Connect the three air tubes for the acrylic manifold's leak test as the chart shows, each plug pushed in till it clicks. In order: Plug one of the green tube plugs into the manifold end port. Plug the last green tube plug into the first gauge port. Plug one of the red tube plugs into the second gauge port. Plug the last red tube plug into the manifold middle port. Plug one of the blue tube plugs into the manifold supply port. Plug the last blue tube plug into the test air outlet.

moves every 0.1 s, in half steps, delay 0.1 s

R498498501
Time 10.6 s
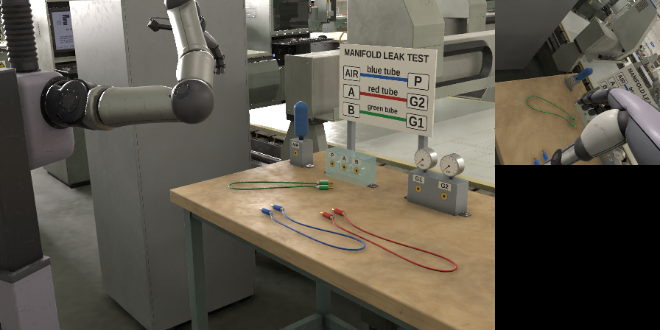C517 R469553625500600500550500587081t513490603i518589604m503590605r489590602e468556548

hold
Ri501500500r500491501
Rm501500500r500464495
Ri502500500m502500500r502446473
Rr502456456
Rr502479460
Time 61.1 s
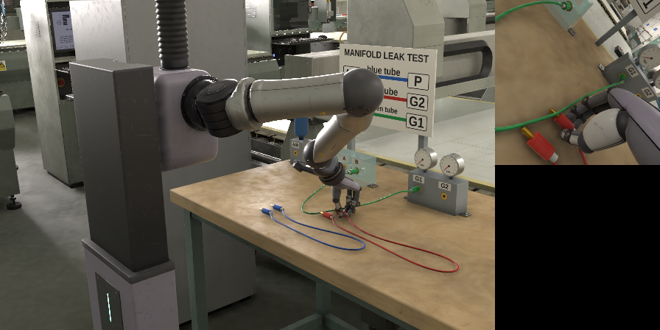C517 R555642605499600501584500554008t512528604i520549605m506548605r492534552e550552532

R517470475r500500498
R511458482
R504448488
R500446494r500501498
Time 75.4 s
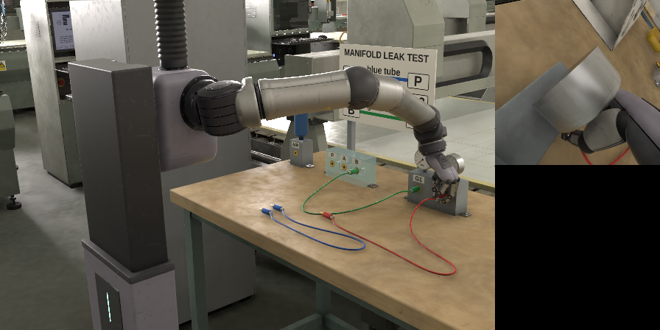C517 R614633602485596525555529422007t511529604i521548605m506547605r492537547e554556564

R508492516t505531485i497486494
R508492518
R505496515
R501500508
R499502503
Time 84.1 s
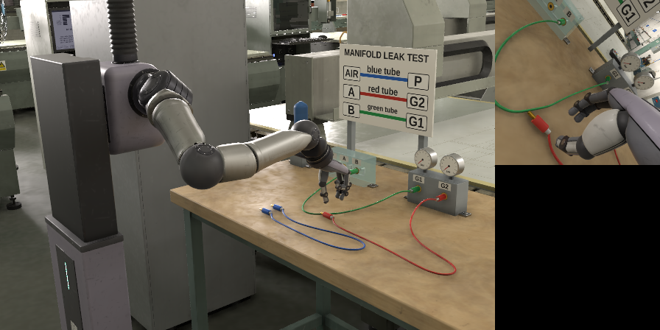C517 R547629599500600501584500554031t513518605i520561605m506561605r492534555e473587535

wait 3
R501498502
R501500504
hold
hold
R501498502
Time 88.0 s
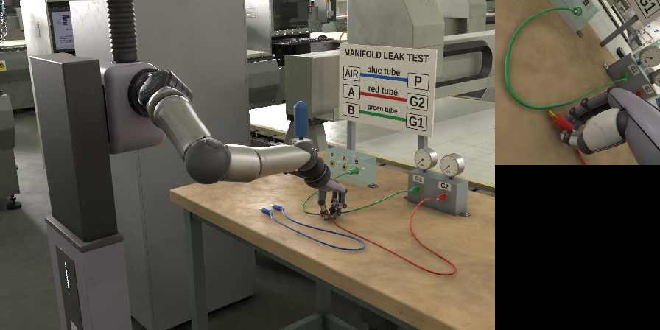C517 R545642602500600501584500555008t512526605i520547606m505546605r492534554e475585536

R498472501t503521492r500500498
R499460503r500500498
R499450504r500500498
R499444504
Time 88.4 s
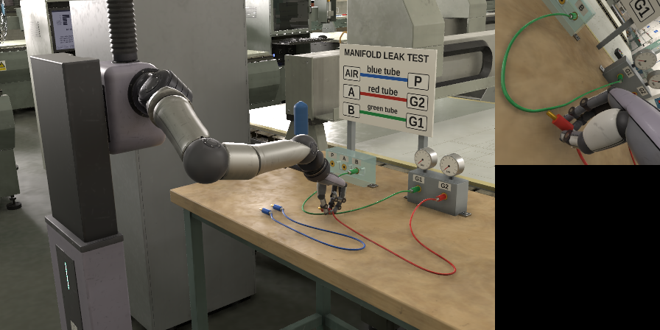C517 R545637602500600501584500555007t512526605i522546606m505546605r492534551e475584535

R498452505r500500498
R499470503
R499486503
Ri496489496r500501498
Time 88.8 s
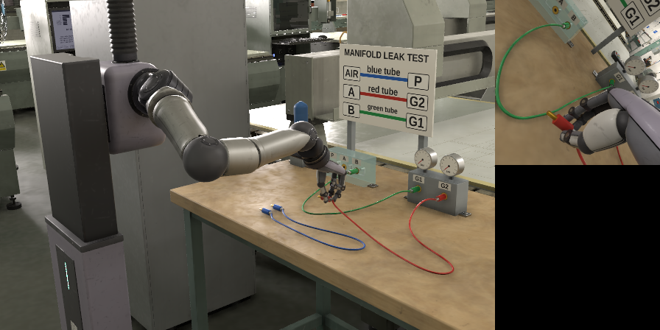C517 R545630602500600501584500555007t512526605i522546606m505546605r492534549e475583535

hold
hold
hold
R500484523500514500500r500501499e520498508
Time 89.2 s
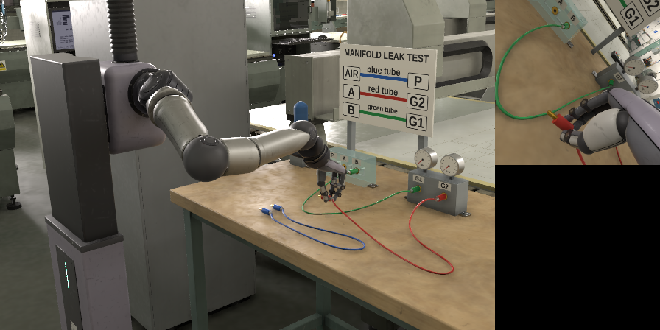C517 R545630602500600501584500555007t512527605i520547606m504546605r492535548e475583535

R502470548499532503500e548482517
R506450578499550504500e589442531
R509440594498562507500
R515434599498570507500
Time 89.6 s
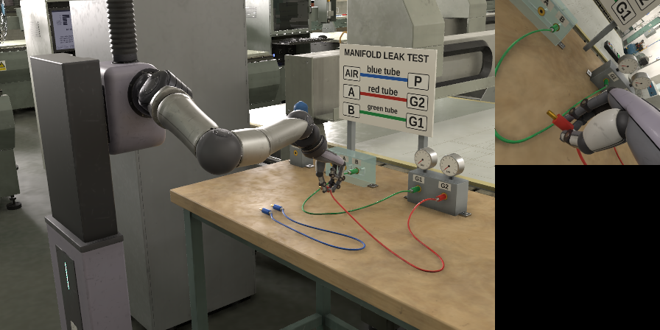C517 R546625610498600501592502539007t512527605i520547606m504546605r492536547e481580537

R515436600498574507500e628308615
R510444602500578506500e607324647
R499460608502582506500e584360666
R488482608502584506500
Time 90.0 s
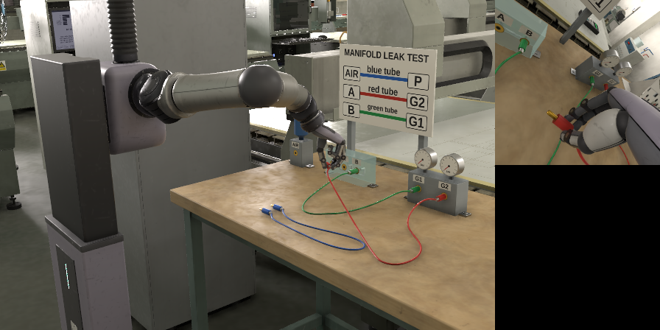C517 R548615627494600501600506497007t512527605i520547606m504546605r492536547e503551553

R480510602504586505500
R468536593504586505500
R457560584504586505500
R449572574506584504500
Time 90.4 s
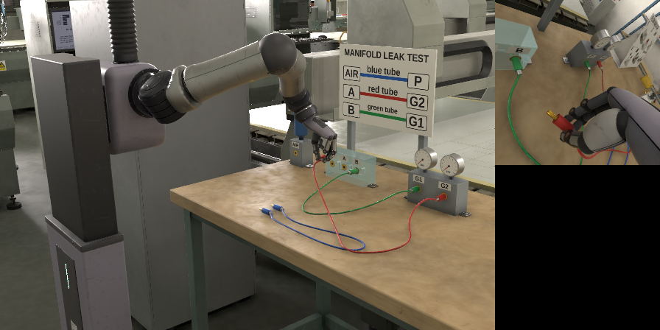C517 R545617643492599507586510450007t512527605i520547606m504546605r492536547e513538582

R452574565506578504500
R468566560506566504500
R495550554503548503500
R520534552503530503500
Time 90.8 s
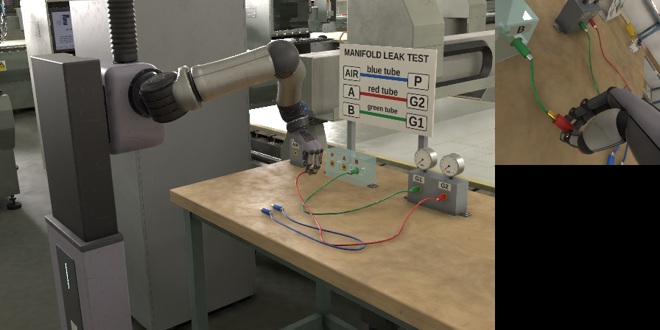C517 R538629655493599512557514419007t512527605i520547606m504546605r492536547e516544603

R538516548
R538506538
R525500523
hold
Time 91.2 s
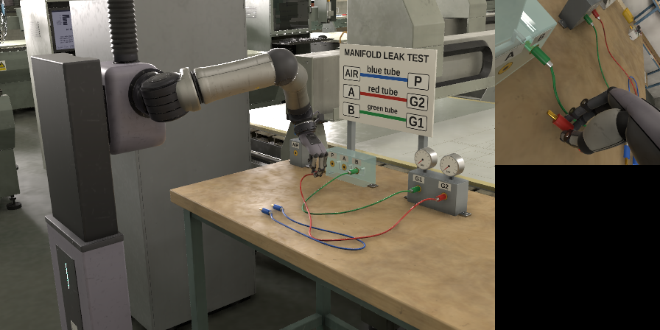C517 R544632662493599514548515414007t512527605i520547606m504546605r492536547e515549613

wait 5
R497498499
hold
hold
hold
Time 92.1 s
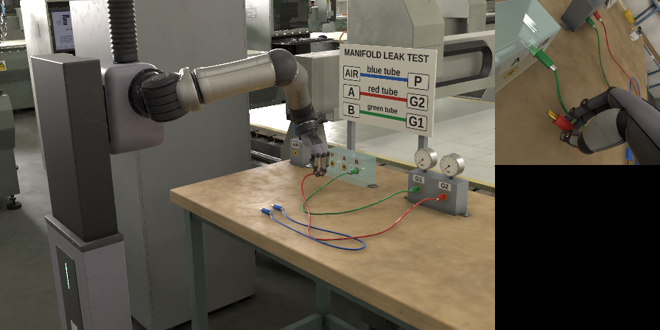C517 R545632663493599514549515414007t512527605i520547606m504546605r492536547e515550614

R516496509501500497500
R536496519501498496500
R552496529
R556498534501498497500
R547498533
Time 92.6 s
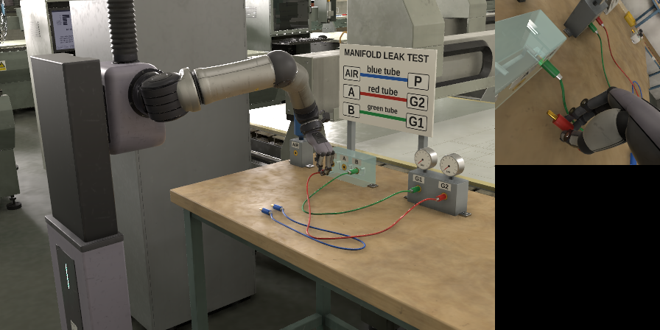C517 R550632665495599514550515414007t512527605i520547606m504546605r492536547e515552616

R534498526
R518498517
hold
hold
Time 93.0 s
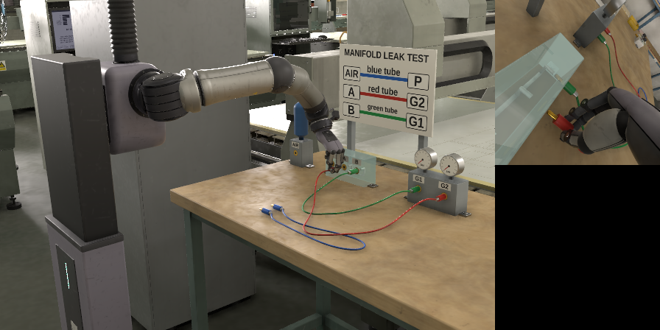C517 R557632669495599515550515415007t512527605i520547606m504546605r492536547e513556622

hold
hold
R502500499
R504500501
R508500504
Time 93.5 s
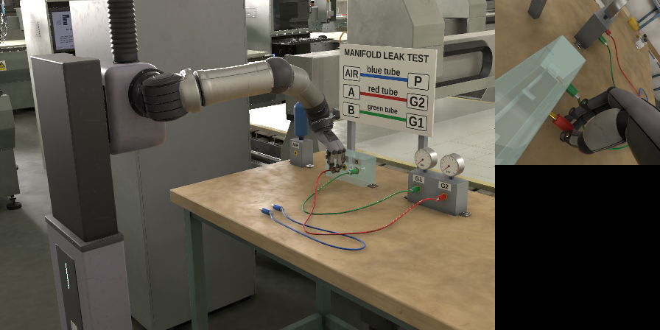C517 R557632670495599515550515415007t512527605i520547606m504546605r492536547e513556622

R508500506
R506500506
R506498506
R505498509499502498500
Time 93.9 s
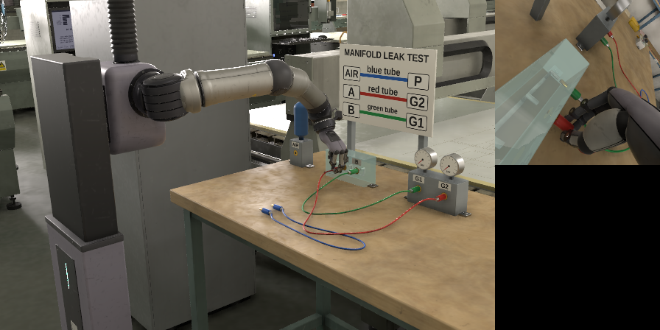C517 R559633671495599515550515415007t512527605i520547606m504546605r492536547e513557624

R507498508
hold
R504498505
R501498504502500499500
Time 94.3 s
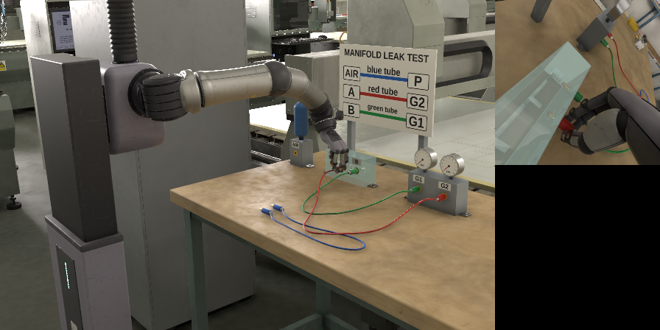C517 R560633671496599514549515414007t511527604i520547606m504546605r492536547e512558625

hold
hold
hold
R502496506t505529487i496484493m500487493
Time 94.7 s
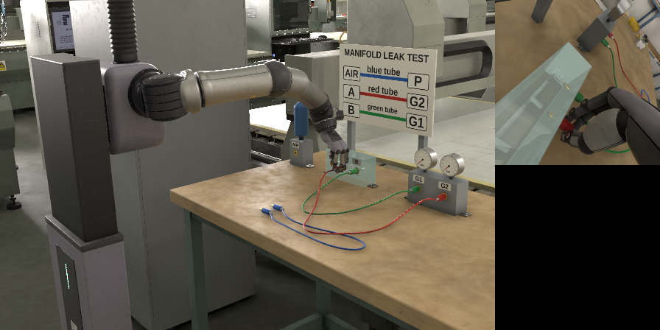C517 R560633671496599515549515414007t511527605i520547606m504546605r492536547e512558625

R503496508t506533485i496482492m500485492
R506496511t506533484i496482491
R506498511
R510498511t507533484i497481491m501485491
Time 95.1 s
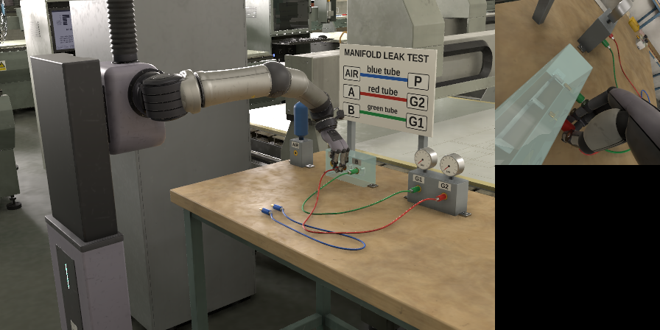C517 R561632672496599515549515414006t510528604i519547606m503546605r492536547e512559626

R513498514
R514496516
R513494521
hold
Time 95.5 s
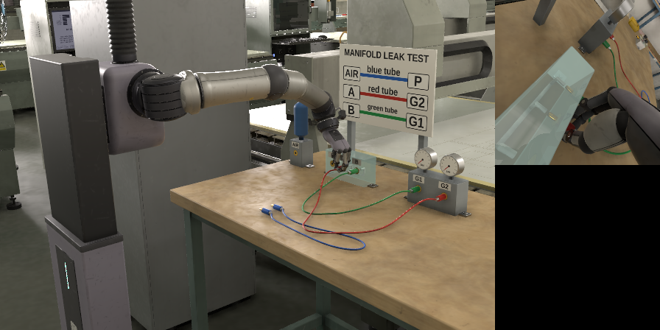C517 R562633673495599515549515414006t509528604i522546606m506547605r492536547e511561628

R508492518
R508492518
hold
R504496511
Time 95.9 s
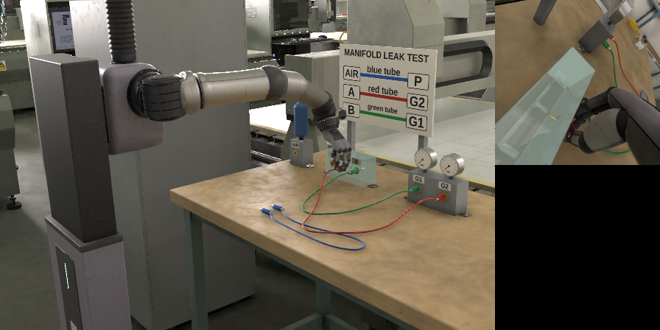C517 R562632673495599514548515414006t509528604i522547606m506547605r492536547e510562630

R501500504
R497502499
R494500494
R492500494
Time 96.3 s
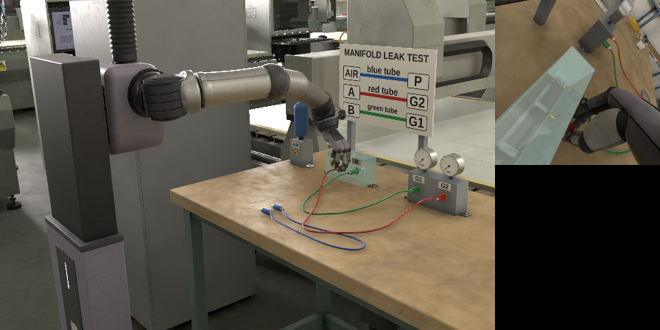C517 R562633673496599515549515414006t510528604i523547606m506547605r492536547e511561628

hold
hold
hold
hold
Rt505530486i494484493m498486493r500500501
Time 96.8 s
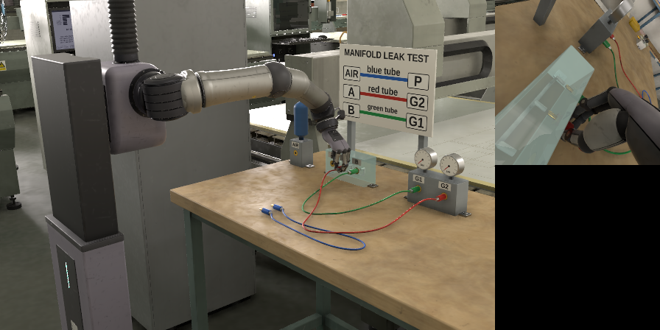C517 R561633672496599515549515414006t511528605i523546606m506547605r492536547e512559626

Rt503515494i496494497m499497497r500499504
Rt502497499i497509499m500509499r500498506
Rt501491500i497513500m501513500r500499506
Rt500489500i499513499m501514500r500499505
